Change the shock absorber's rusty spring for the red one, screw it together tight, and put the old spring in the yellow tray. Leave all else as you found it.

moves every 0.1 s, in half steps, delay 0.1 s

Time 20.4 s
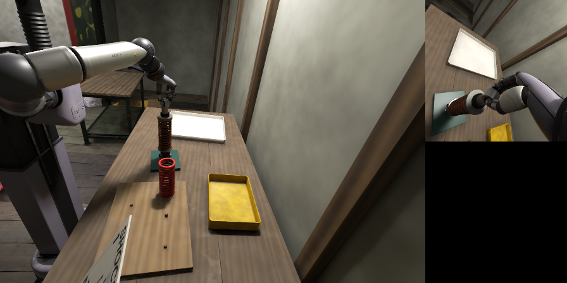C530 R463568425499600499551502586010t513529604i520552606m505551605r492534549e410535345

R496500500502352502500
R498500500502358502500t500516494i498489496r500501499
R498500500502394504500
Rt499514494m500490495
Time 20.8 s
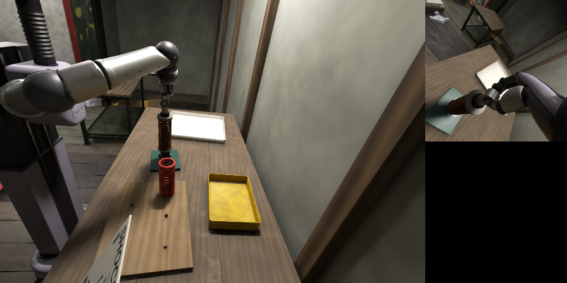C530 R463567425501600499477502597010t513529604i520552606m505551605r492535547e420541353

Ri499489496
Rt499516494
R498498498t499517493i499489496m499489495
R498498498498498502500t500518493
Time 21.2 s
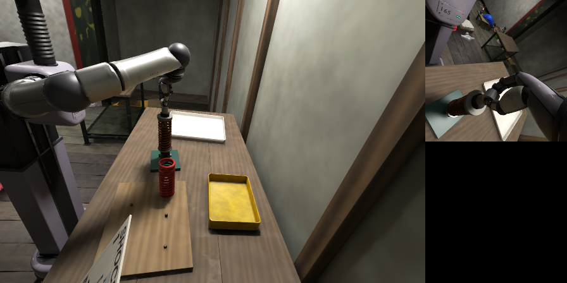C530 R463568425500600500452500588010t513529604i520551605m506551605r492536547e424542358

hold
hold
R498498498498504500500t500513495i499492497m499491496
R500498498498510500500t500505499i499497499m499497499
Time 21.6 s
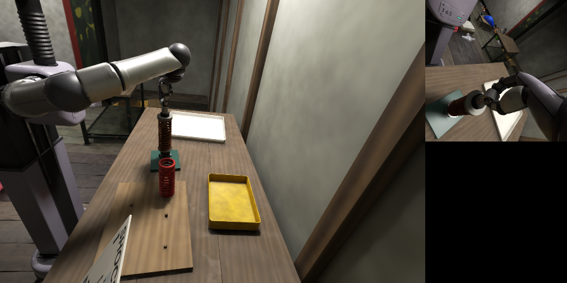C530 R463567425500600500451500587010t513529604i520551605m506551605r492536547e424542358

R500498498498514500500t500499500i500501500m500501500e497504492
R500498500498520502500t500498500i500502500m500502500
R498498500498540502500t500497500i500503500m500502500
R498498502498566502500t500496500i500503500m500503499
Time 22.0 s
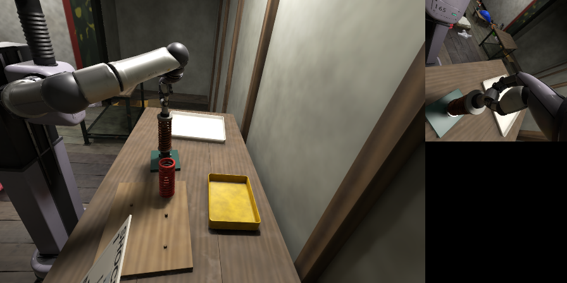C530 R463567425500600500458500591015t512527604i521554606m506555606r492536547e424543357

R498498502498600500500t500488501i499511500m500512499r500499504
R498498502500624500500t500484501i500515500m499517499r500498505e439474436
R498498502502638500500i500512500m498516499r500498506
R496498502504644500500t500492500m499506500r500499505
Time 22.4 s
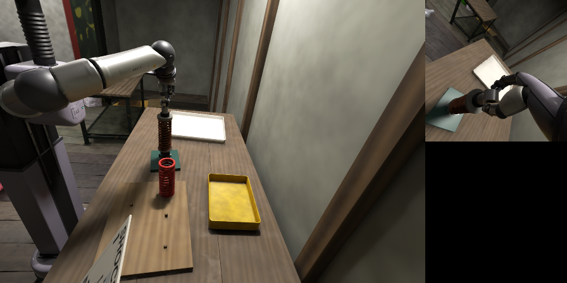C530 R463568425499600498510502600041t512514605i520566606m506568605r492534551e417540349

R496496504504646498500m500499500e445438486
R496496506502648498500r500500502
R498496506502648498500
R500498504502650498500r500500501e483414565
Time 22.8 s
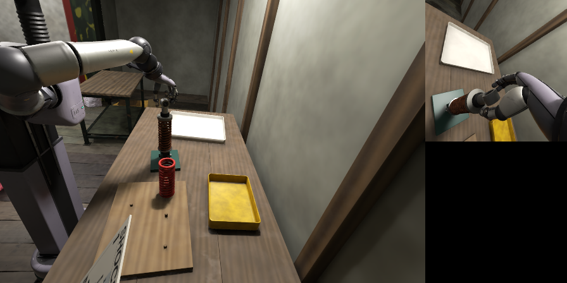C530 R462567425498600498577502564048t512509605i520570606m506570605r492534555e408531345

R502496502502652496500
R502496500502652496500
R502496500500652496500e507430624
R500498502500652496500
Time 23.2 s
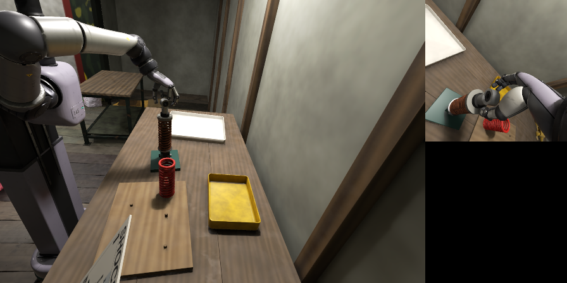C530 R462567425498600500599502489048t512509605i520570606m506570605r492534555e406517357

R498498502498650496500e522464635
R498498502498642498500
R498498502498604498500
R498498502498562498500
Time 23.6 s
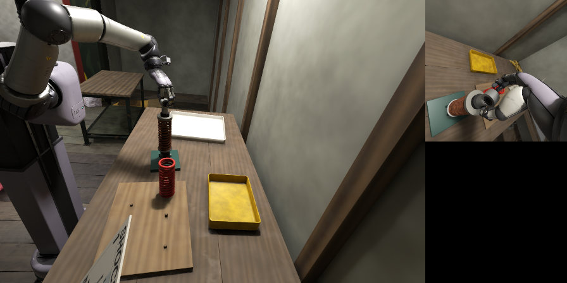C530 R462567425499600501562501421048t512509605i520570606m506570605r492534555e409510377

hold
hold
hold
R498500502
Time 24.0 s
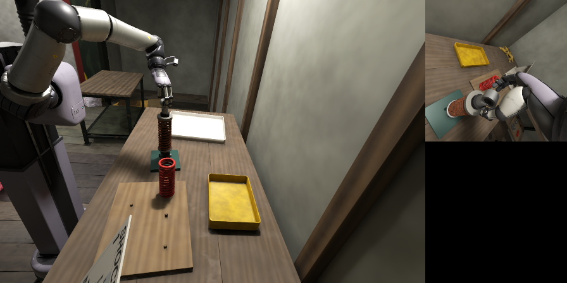C530 R462567425500600500546500411048t512509605i520570606m506570605r492534555e410510384

hold
R498500502500498500500t500503500i499496500m500496500
R498498502500494500500t500511500i499489500m500488500
R498498502500490500500t500511500i500488500m500488500
R498498502500486500500t500511500i500487500m500488500
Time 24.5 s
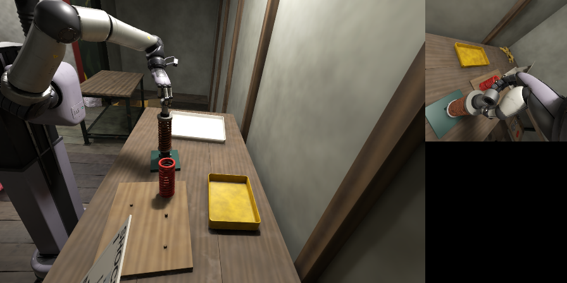C530 R462567425500600500548500412036t512515605i520563606m506563605r492534555e410510384

R498498502500484500500t500511500i500493500m500489500e501504484
R498498502500482500500t500509499i500493499m500495500
R498498502500474500500t500504500i500495500m500495500
R498498502500450500500t500503499i500496499m499498499
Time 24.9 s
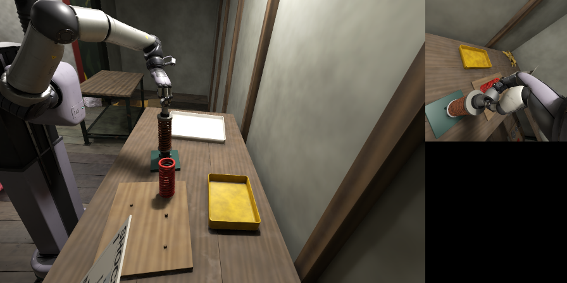C530 R462567425500600500555500416015t513526605i520554606m506553606r492534555e410510382

R498498502500424500500t501511497i499493498m499494498r500500498
R498500502500396500500t502518493i498490496m499492496e485518405
R498498502500376500500t501514495i499492497m500493497r500500497
R498498502500364500500t501514495i499491497m500492497
